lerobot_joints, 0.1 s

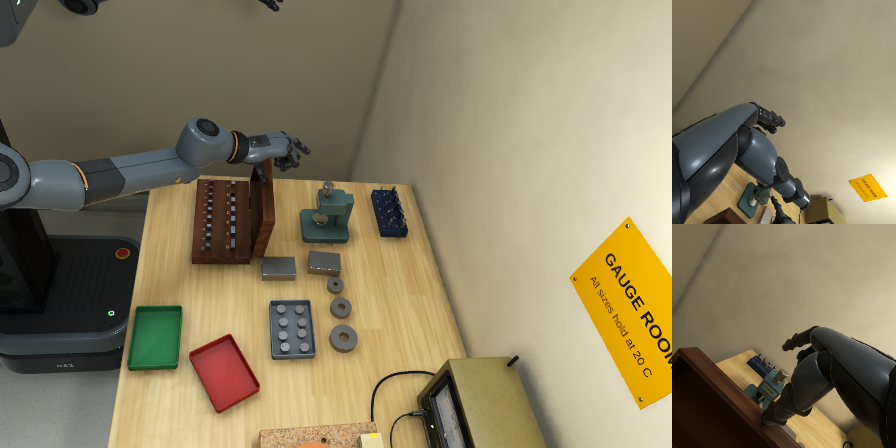R joints 16 53 -49 99 -28 -25 86, 614 -170 960, 49 14 -86, 83 23 51, 64, tips 15 -6 123, 29 105 124, 6 44 75, -13 40 67. L joints 4 22 -5 134 -157 53 -79, 538 58 1237, 53 -84 -10, -82 -54 18, 96, tips 17 13 122, 29 -106 124, 6 -107 125, -18 -107 121. Torso joints 782. Camera 482 -957 1674, 23 64 -73, 97 -13 19
{"right_j1.pos": 16.1, "right_j2.pos": 52.7, "right_j3.pos": -49.4, "right_j4.pos": 98.8, "right_j5.pos": -28.4, "right_j6.pos": -24.7, "right_j7.pos": 86.0, "right_grip.pos": 67, "right_thumb_x.pos": 15.4, "right_thumb_y.pos": -6.2, "right_thumb_z.pos": 123.2, "right_index_x.pos": 29.0, "right_index_y.pos": 104.9, "right_index_z.pos": 123.5, "right_middle_x.pos": 5.6, "right_middle_y.pos": 44.0, "right_middle_z.pos": 75.2, "right_ring_x.pos": -13.1, "right_ring_y.pos": 39.9, "right_ring_z.pos": 66.9, "left_j1.pos": 3.5, "left_j2.pos": 22.4, "left_j3.pos": -5.3, "left_j4.pos": 134.5, "left_j5.pos": -157.3, "left_j6.pos": 52.6, "left_j7.pos": -78.8, "left_grip.pos": 100, "left_thumb_x.pos": 16.8, "left_thumb_y.pos": 12.6, "left_thumb_z.pos": 122.0, "left_index_x.pos": 29.1, "left_index_y.pos": -105.9, "left_index_z.pos": 123.5, "left_middle_x.pos": 5.6, "left_middle_y.pos": -106.9, "left_middle_z.pos": 124.6, "left_ring_x.pos": -18.0, "left_ring_y.pos": -107.0, "left_ring_z.pos": 121.0, "t1.pos": 782.0}

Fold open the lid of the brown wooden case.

{"right_j1.pos": 18.6, "right_j2.pos": 54.1, "right_j3.pos": -51.4, "right_j4.pos": 99.3, "right_j5.pos": -26.2, "right_j6.pos": -25.9, "right_j7.pos": 86.6, "right_grip.pos": 75, "right_thumb_x.pos": 18.2, "right_thumb_y.pos": -13.4, "right_thumb_z.pos": 121.5, "right_index_x.pos": 29.1, "right_index_y.pos": 104.9, "right_index_z.pos": 123.5, "right_middle_x.pos": 5.6, "right_middle_y.pos": 44.0, "right_middle_z.pos": 75.0, "right_ring_x.pos": -13.2, "right_ring_y.pos": 39.8, "right_ring_z.pos": 67.7, "left_j1.pos": 3.5, "left_j2.pos": 22.4, "left_j3.pos": -5.3, "left_j4.pos": 134.5, "left_j5.pos": -157.2, "left_j6.pos": 52.6, "left_j7.pos": -78.9, "left_grip.pos": 100, "left_thumb_x.pos": 16.8, "left_thumb_y.pos": 12.6, "left_thumb_z.pos": 122.0, "left_index_x.pos": 29.1, "left_index_y.pos": -105.9, "left_index_z.pos": 123.5, "left_middle_x.pos": 5.6, "left_middle_y.pos": -106.9, "left_middle_z.pos": 124.6, "left_ring_x.pos": -18.0, "left_ring_y.pos": -107.0, "left_ring_z.pos": 121.0, "t1.pos": 781.9}
